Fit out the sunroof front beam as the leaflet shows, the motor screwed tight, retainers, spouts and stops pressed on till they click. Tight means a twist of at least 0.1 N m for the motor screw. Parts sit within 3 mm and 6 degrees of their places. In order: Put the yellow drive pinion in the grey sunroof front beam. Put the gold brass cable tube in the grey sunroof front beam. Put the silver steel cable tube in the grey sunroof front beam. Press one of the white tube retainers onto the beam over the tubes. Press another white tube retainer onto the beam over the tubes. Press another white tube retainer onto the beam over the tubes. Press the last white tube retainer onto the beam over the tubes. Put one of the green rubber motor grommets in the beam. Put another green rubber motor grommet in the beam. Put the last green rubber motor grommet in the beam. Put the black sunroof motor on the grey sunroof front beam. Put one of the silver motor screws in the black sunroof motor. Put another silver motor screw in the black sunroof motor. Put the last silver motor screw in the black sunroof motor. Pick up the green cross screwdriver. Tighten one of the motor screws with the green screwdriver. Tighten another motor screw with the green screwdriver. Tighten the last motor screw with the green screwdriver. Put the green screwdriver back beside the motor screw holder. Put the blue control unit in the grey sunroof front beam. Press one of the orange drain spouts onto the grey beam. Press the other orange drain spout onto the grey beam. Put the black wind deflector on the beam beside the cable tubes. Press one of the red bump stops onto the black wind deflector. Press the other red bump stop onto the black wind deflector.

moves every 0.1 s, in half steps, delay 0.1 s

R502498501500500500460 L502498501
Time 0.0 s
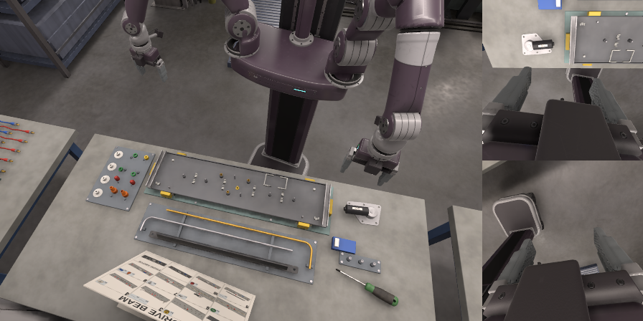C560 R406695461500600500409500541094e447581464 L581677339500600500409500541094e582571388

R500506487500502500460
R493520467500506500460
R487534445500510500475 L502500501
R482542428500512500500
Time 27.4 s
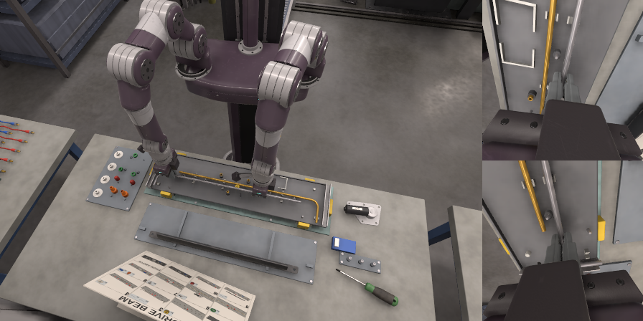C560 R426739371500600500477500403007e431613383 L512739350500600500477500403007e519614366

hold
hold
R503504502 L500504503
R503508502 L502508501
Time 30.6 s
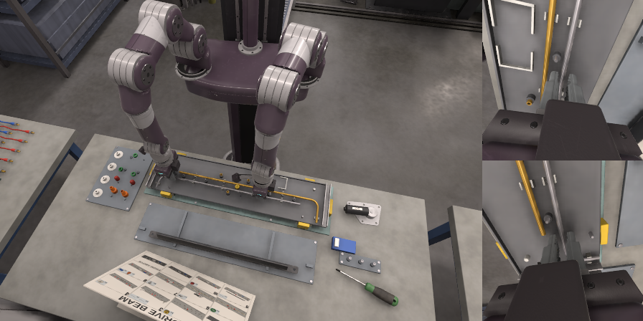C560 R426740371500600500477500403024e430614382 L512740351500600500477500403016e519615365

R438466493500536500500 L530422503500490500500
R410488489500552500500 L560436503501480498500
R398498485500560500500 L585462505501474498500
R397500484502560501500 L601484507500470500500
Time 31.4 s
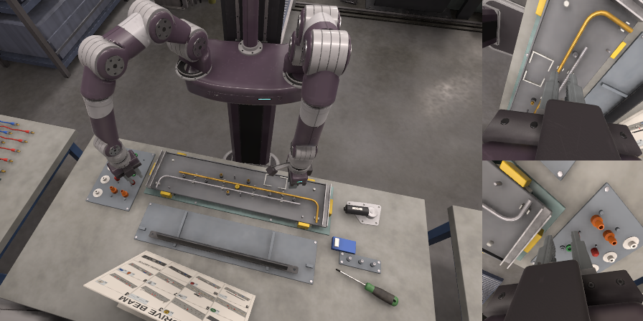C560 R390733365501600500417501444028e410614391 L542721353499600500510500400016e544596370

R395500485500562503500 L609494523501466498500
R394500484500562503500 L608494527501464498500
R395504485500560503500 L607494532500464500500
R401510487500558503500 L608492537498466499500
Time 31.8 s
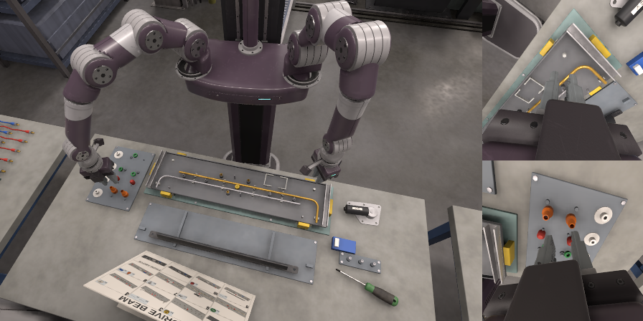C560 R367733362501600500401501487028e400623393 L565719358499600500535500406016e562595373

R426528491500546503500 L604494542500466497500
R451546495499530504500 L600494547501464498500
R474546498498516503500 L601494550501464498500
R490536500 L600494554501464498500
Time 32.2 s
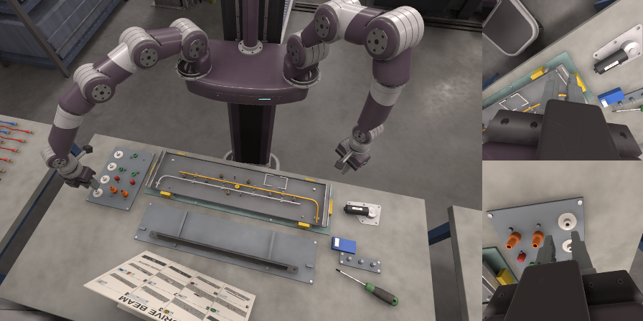C560 R350739359501600501402500521028e393640394 L587718366499600499559500419016e579593381

R500520500 L598496560501466498500
L595494560501466498500
L592494563502466497500
R499498502 L588494563502466497500
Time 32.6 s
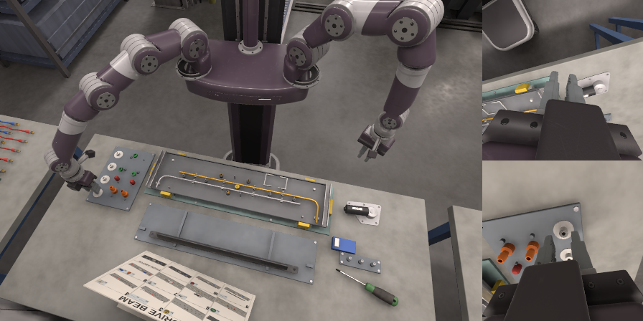C560 R349744359500600500403500523028e392646394 L608716378499600499578500437016e593593393

L579494558501470498500
L567496551501476498500
L551498539501482498500
L535498527501486498500
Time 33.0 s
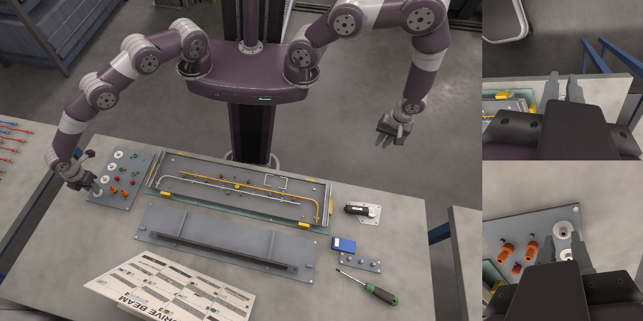C560 R349744359500600500403500523028e392646394 L625715390499600499590500456016e602594403

L519498515
hold
hold
hold
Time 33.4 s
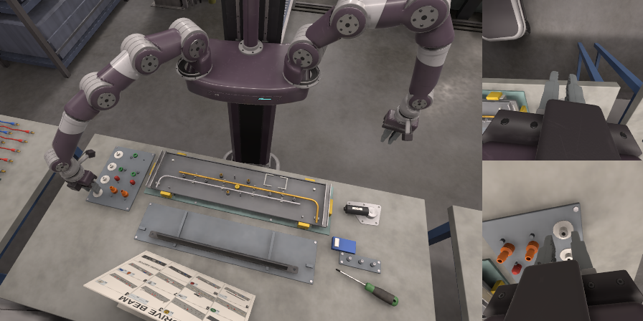C560 R349744359500600500403500523028e392646394 L630715394500600499592500462016e604595406

hold
hold
L500500503
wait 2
R500518500
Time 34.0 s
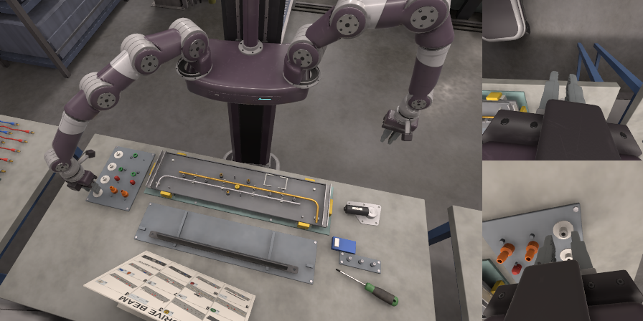C560 R349744359500600500403500523028e392646394 L630715394500600500592500462016e604595406

R499536502
R500538503
R499528502
R502516501
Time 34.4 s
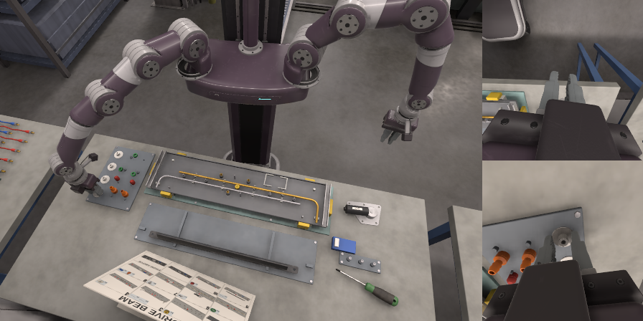C560 R349751359500600500403500523028e393653395 L630715394500600500592500462016e604595406

hold
hold
R500500503500500500472
hold
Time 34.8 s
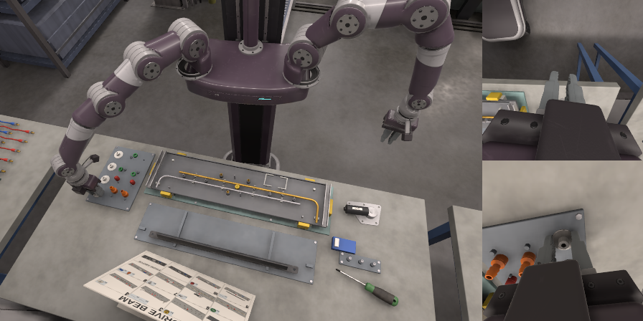C560 R349752359500600500403500523028e393656395 L630715394500600500592500462016e604595406

hold
hold
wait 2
R500476500
R498450499500498500500
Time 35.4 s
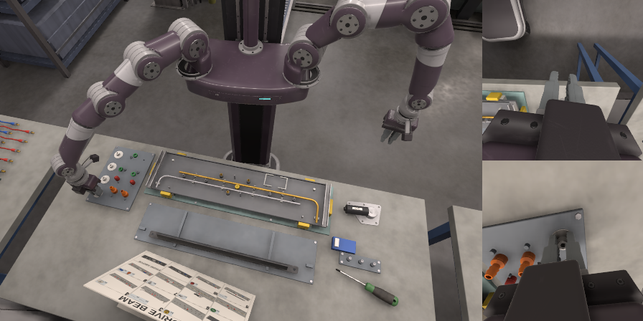C560 R349752359500600500403500523015e393656395 L630715394500600500592500462016e604595406

R503422502
R516412505
R548428509
R580456514
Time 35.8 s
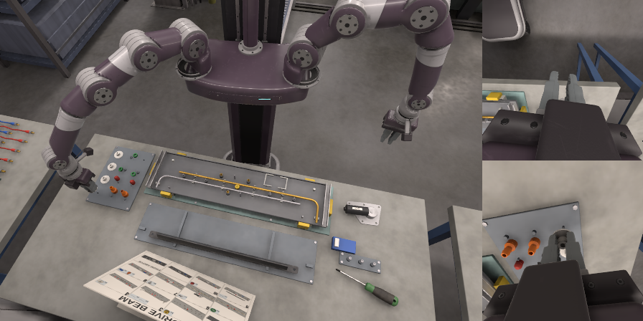C560 R350738359499600499403499522015e393638394 L630715394500600500592500462016e604595406

R598478517
R603490516
R605496518
R605498518
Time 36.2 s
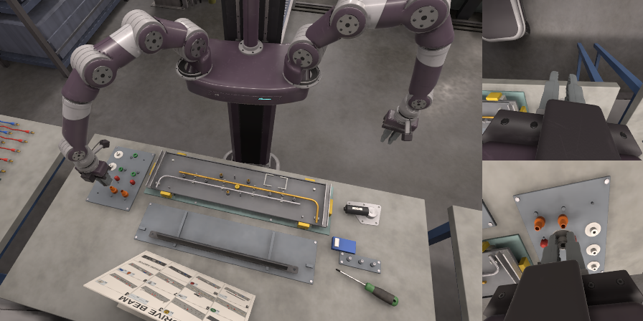C560 R369732362499600500403499523015e401621393 L630715394500600500592500462016e604595406

R607500519
R605500518
R605498518
R605498518
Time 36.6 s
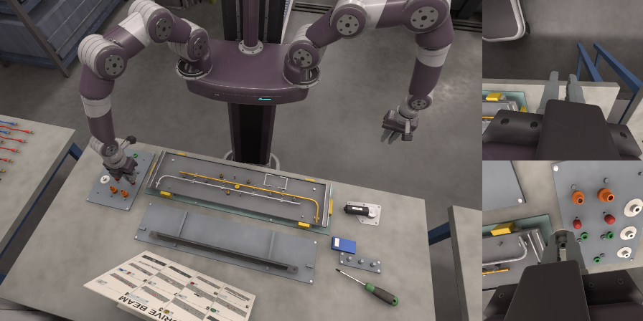C560 R392732366499600500403499523015e412613391 L630715394500600500592500462016e604595406

R605500518
R602500518
R604498519
R601500517
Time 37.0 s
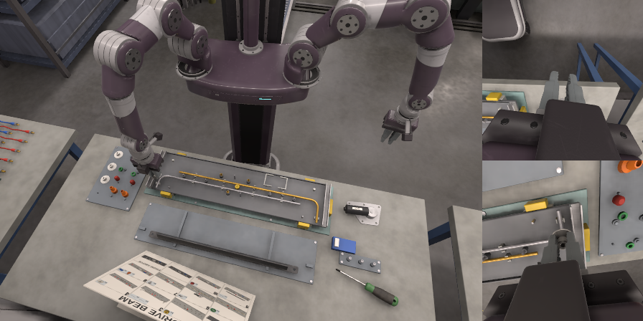C560 R415732369499600500403499523015e425608388 L630715394500600500592500462016e604595406

R586504516
R570508514
R544516508
R518524506
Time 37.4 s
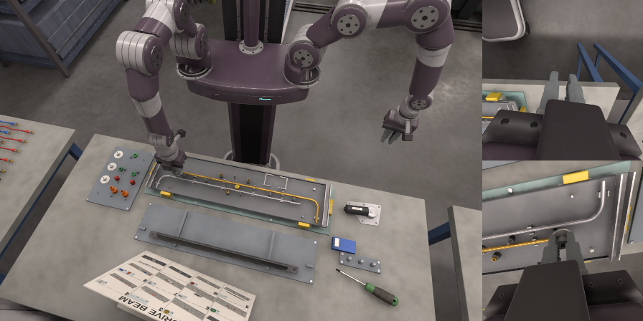C560 R434733372499600500403499523015e438607386 L630715394500600500592500462016e604595406

R503518502
hold
hold
hold
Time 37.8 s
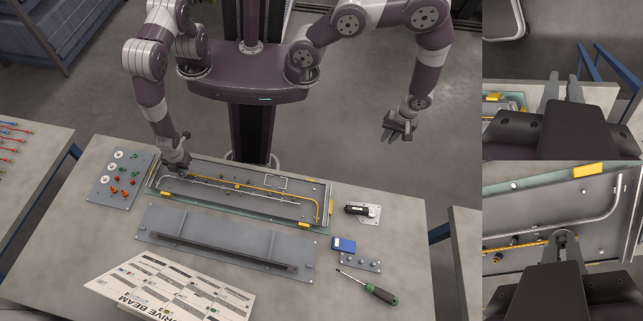C560 R437736373500600500403500523015e439610384 L630715394500600500592500462016e604595406

hold
hold
R496500502
hold
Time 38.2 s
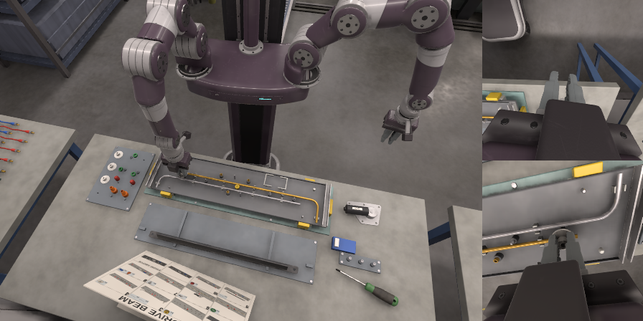C560 R437736373500600500403500523015e439610384 L630715394500600500592500462016e604595406

hold
hold
R499502502500502500500
R499506502
R498508503
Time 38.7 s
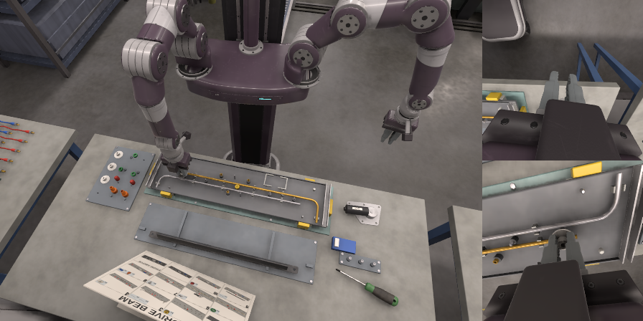C560 R437737373500600500403500524015e439611384 L630715394500600500592500462016e604595406

R498508503
R499508502
R499508502
hold
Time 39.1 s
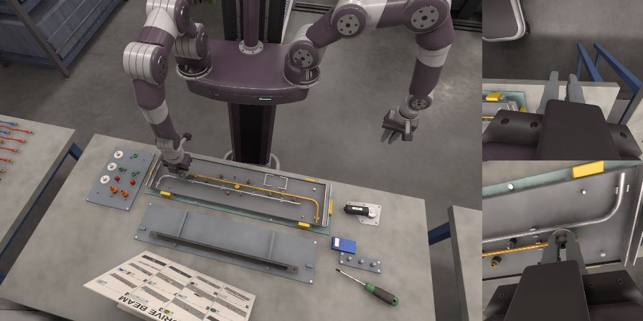C560 R437739373500600500403500524015e439613384 L630715394500600500592500462016e604595406

hold
hold
R499504502
R499510502
R499514502
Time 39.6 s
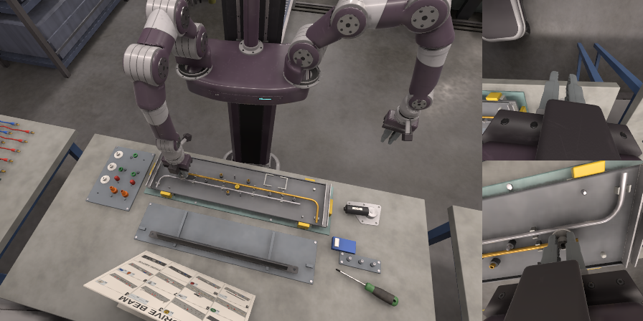C560 R437740373500600500403500524015e439614383 L630715394500600500592500462016e604595406

R499514502
R498514503
R498516503
R498512503
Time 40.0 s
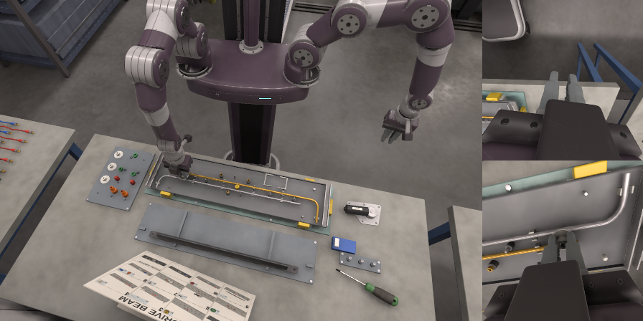C560 R437741373499600499403500523015e439616383 L630715394500600499592500462016e604595406

R498506503
R498500503 L496496499
R498496503
hold
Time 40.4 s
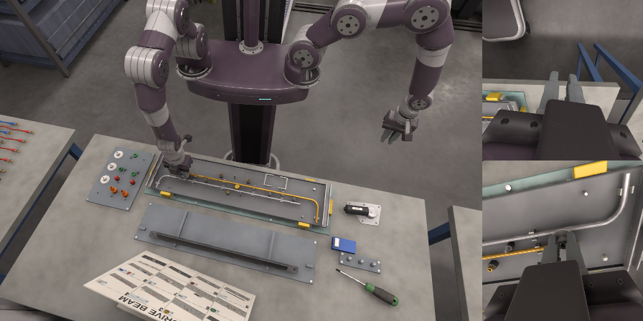C560 R437741373500600500403500523015e439615383 L630715394500600500592500462016e604595406

R499494502
hold
hold
R499498502500500500500
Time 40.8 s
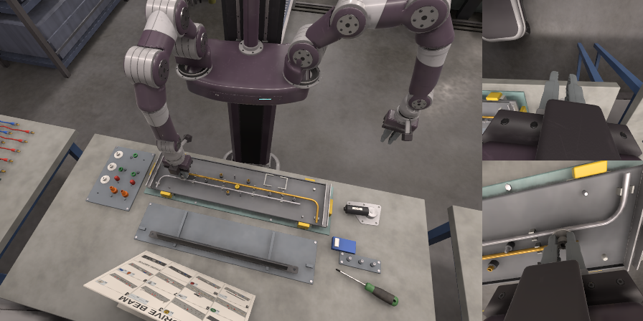C560 R437741373500600500403500523015e439615383 L630715394500600500592500462016e604595406

hold
hold
hold
hold
hold
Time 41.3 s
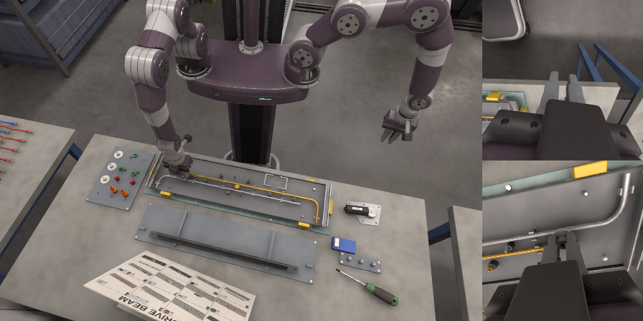C560 R437741373500600500403500523015e439615383 L630715394500600500592500462016e604595406

hold
hold
R499500502500500500510
R499500502500500500508
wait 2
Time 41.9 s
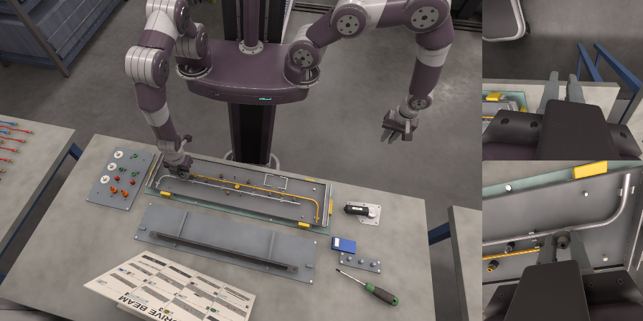C560 R437741373500600500403500523023e439615383 L630715394500600500592500462016e604595406

R496492502500500500505
R488470503
R472452504
R440462502e457466520
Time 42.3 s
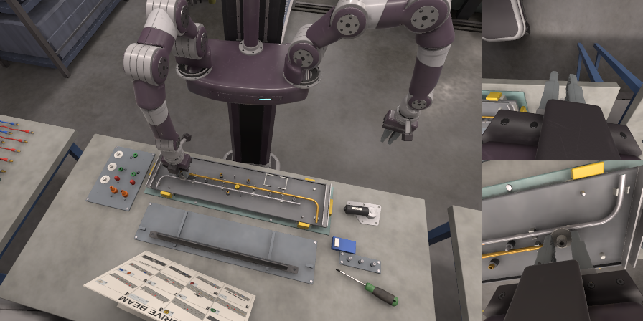C560 R436739373499600500403499523028e438613385 L630715394500600500592500462016e604595406

R411482505501500498500e437490523
R396494504
R394498504
R395498505
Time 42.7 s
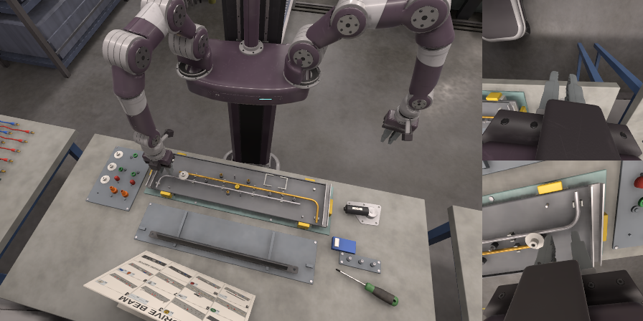C560 R419733373501600500403500523028e426609389 L630715394500600500592500462016e604595406

R396500504
R395500505
R395500505
R395500505
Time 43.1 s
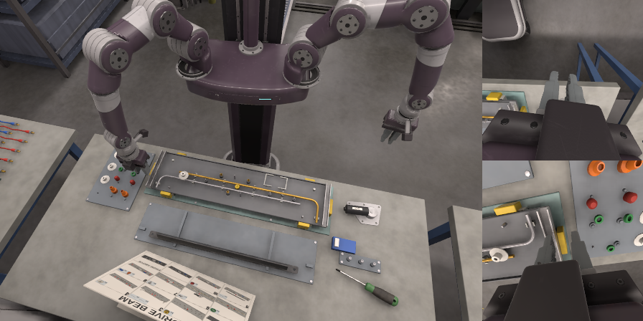C560 R396733373501600500403501523028e412612394 L630715394500600500592500462016e604595406

R395500505
R395500505
R396500504
R398506505
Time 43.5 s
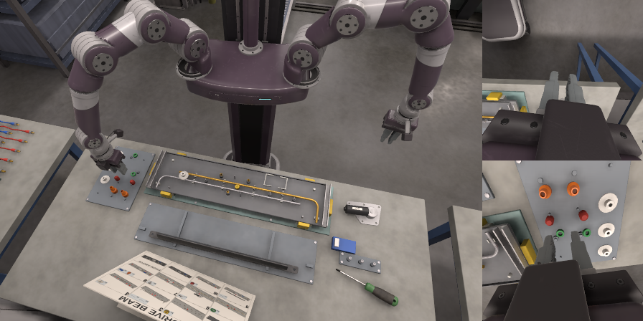C560 R374733374501600500403501523028e401617398 L630715394500600500592500462016e604595406

R408516505
R431534505
R458546503
R479544501
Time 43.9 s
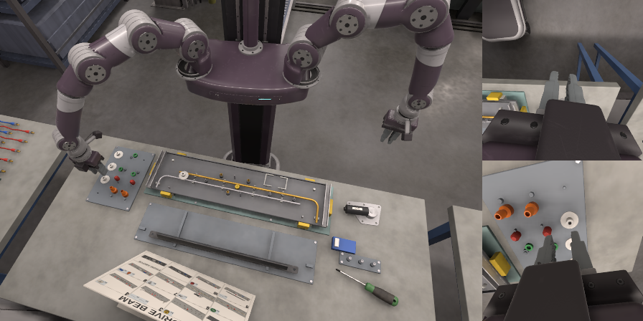C560 R355737374501600500403501523028e392629401 L630715394500600500592500462016e604595406

R494532501
R499514502
hold
hold
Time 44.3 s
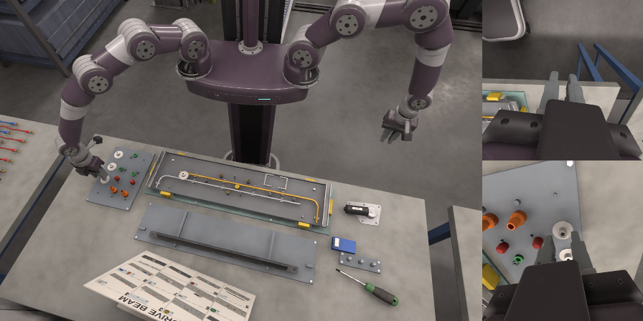C560 R352744374500600500403500523028e391636401 L630715394500600500592500462016e604595406

R502504501
R502520501
R500534500
R499536502
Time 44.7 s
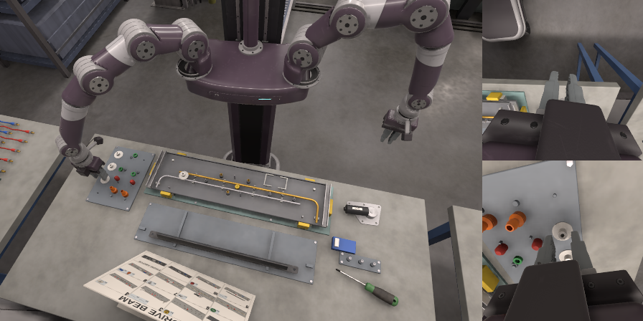C560 R352746374500600500403500523028e391638401 L630715394500600500592500462016e604595406

R500528503
R500514503
hold
R502500501
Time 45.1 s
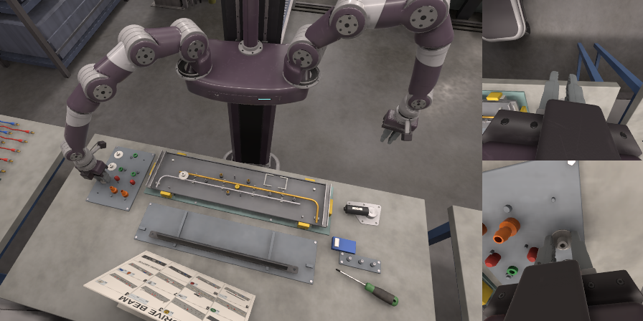C560 R352752374500600500403500523028e390644401 L630715394500600500592500462016e604595406

R502500501500500500472
hold
hold
hold
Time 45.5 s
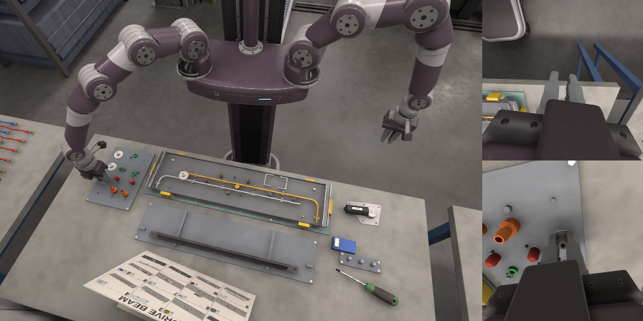C560 R352752374500600500403500523015e390644401 L630715394500600500592500462016e604595406

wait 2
R499476502
R500446500
R507420500
R522408501
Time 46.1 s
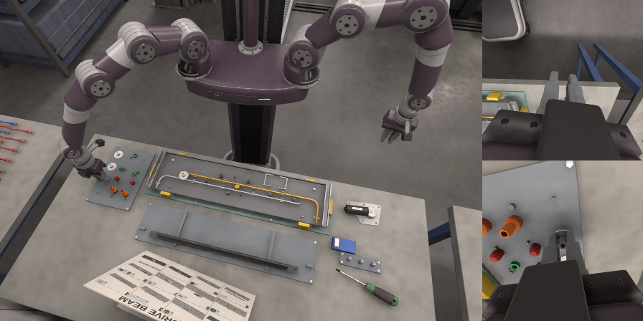C560 R352747374500600500403500523015e391638401 L629715394500600500592500462016e604595406

R557430498
R589460495
R603484494
R609494493
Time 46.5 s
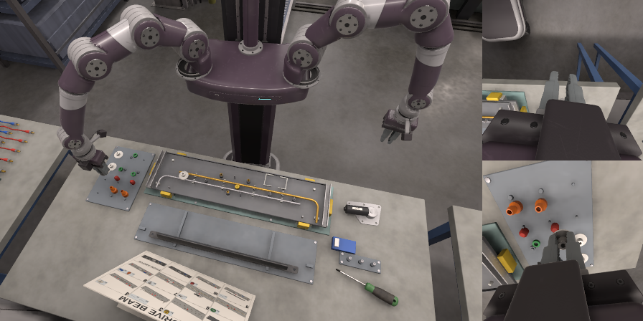C560 R363733373499600500403499523015e397620400 L630715394500600500592500462016e604595406

R610498494
R610498494
R610500494
R610500494
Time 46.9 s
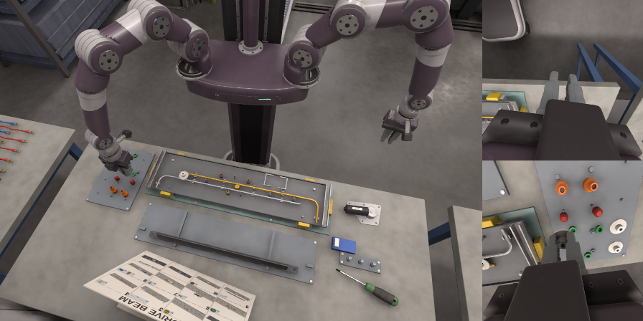C560 R387732372499600500403499523015e409613395 L630715394500600500592500462016e604595406

R610498494
R610498494
R610500494
R610500494
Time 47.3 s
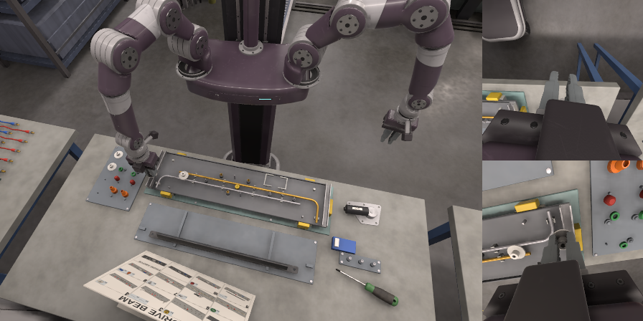C560 R411732370499600500403499523015e423609390 L630715394500600500592500462016e604595406

R608500494
R609500496
R610498494
R605500495
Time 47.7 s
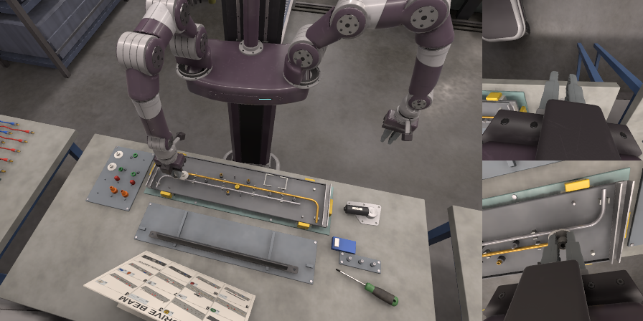C560 R436732369499600500403499523015e440607385 L630715394500600500592500462016e604595406

R594504496
R578508497
R548516499
R520522500
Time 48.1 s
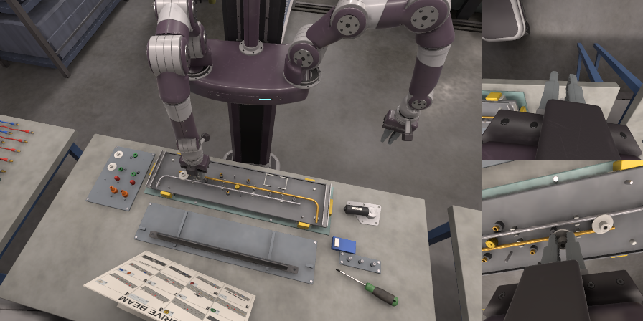C560 R456733367499600500403499523015e456608383 L630715394500600500592500462016e604595406

R506516499
hold
hold
hold
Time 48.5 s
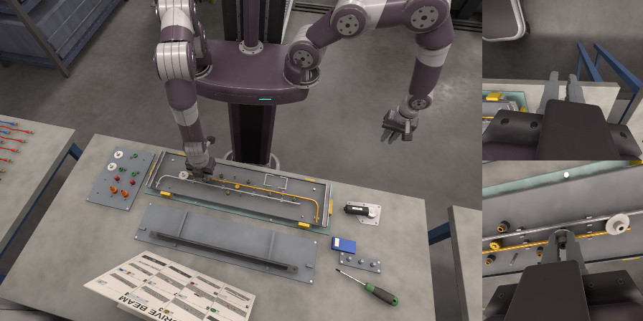C560 R459736367500600500403500523015e458611382 L630715394500600500592500462016e604595406

R500504503
R499508502
R497508500
R498508503
